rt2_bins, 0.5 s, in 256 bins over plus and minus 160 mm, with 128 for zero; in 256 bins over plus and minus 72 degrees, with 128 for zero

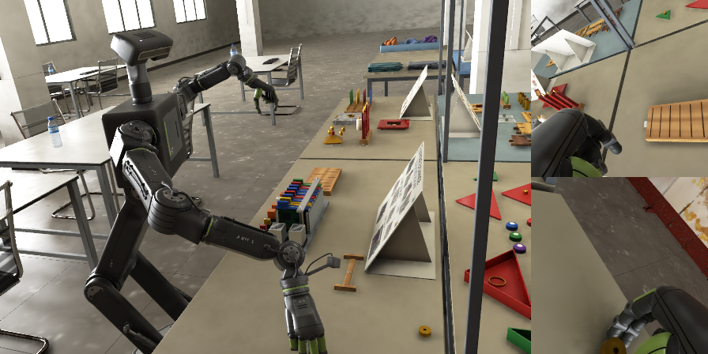R 516 -610 15, 0 -2 -100, 26 -97 2, 20, tips 15 29 124, 24 64 126, 6 63 125, -10 40 64, -21 39 57. L 379 449 336, 0 -1 -100, -94 -34 0, 35, tips 15 -12 124, 15 -81 126, 6 -43 74, -10 -41 66, -22 -39 59. Base. Camera 532 -1401 756, -10 93 -36, 99 6 -10

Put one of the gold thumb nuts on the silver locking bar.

0 127 153 156 128 128 144 242 128 129 128 128 126 127 128 126 127 128 128 124 128 128 125 128 128 128 128 128 128 163 128 128 128 128 128 128 128 128 128 128 128 128 128 128 128 128 128 128
